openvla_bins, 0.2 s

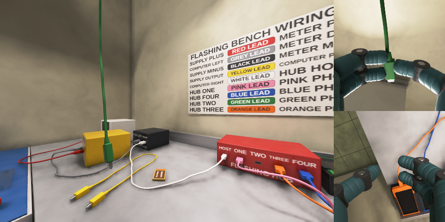R 488 -30 -80, 0 100 0, -58 0 82, 23, tips 0 -20 146, 12 19 147, -12 19 147. L -159 -471 235, 78 3 62, -62 0 78, 6, tips 0 13 129, 12 -10 130, -12 -11 131. Base. Head 36 0. Camera 187, 0 -100 0

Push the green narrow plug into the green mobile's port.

128 128 128 128 128 128 46 128 128 128 128 128 128 128 128 128 146 134 111 128 140 128 0 128 128 128 128 128 128 128 128 128 128 128 128 128 128
